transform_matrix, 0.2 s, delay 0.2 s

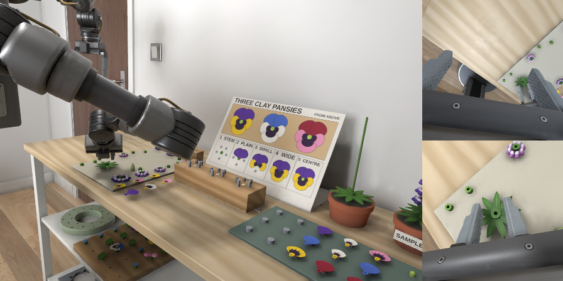R 448 -44 51, 47 56 -68, 77 -64 0, 31. L 583 214 316, 0 0 -100, 34 -94 0, 110. Base. Camera -183 -893 399, 81 53 -26, 56 -82 6
right matrix: 0.441 0.766 0.468 0.448 0.522 -0.643 0.560 -0.044 0.730 -0.003 -0.683 0.051; gripper: 0.031
left matrix: 0.942 0.335 -0.002 0.583 0.335 -0.942 0.003 0.214 -0.001 -0.003 -1.000 0.316; gripper: 0.110
base: 0.000 0.000 0.000

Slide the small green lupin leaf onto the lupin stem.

right matrix: 0.440 0.766 0.469 0.449 0.521 -0.643 0.561 -0.045 0.731 -0.003 -0.682 0.036
left matrix: 0.942 0.335 -0.002 0.583 0.335 -0.942 0.004 0.214 -0.001 -0.004 -1.000 0.316
